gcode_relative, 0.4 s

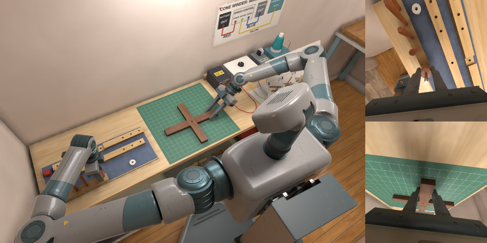R 558 -124 20, -3 64 -76, -100 -5 0, 39. L 422 517 64, 0 -1 -100, 98 -18 0, 34. Base. Camera -155 410 1101, 54 -27 -80, -42 -90 3

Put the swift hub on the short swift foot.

T1 G91 G1 X0.0 Y0.0 Z0.0 A0.0 B0.0 C0.0 S32.9
T2 G91 G1 X14.1 Y-62.7 Z18.3 A0.4 B0.0 C1.3 S27.0
